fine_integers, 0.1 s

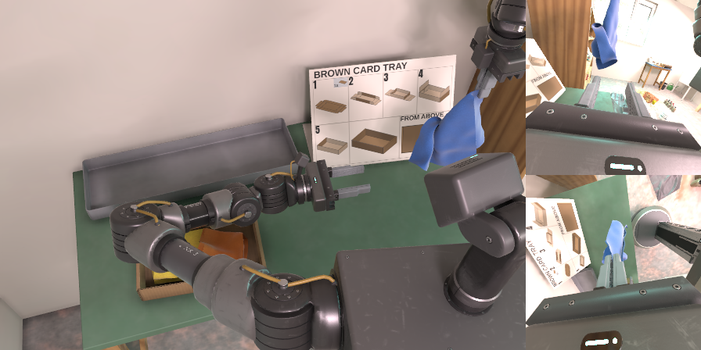R 498 -177 482, 0 0 -100, -98 -21 0, 2. L 445 51 276, 8 -99 7, -100 -8 0, 45. Base. Camera -242 295 1203, 61 -2 -79, -6 -100 -2
49847,-17696,48226,-24366,19770,-25,247,44474,5066,27567,12141,-11210,12985,4530,0,0,0

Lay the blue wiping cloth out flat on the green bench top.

50026,-17561,48112,-23842,20403,-26,233,44541,4996,27561,12281,-11181,12982,4530,0,0,0
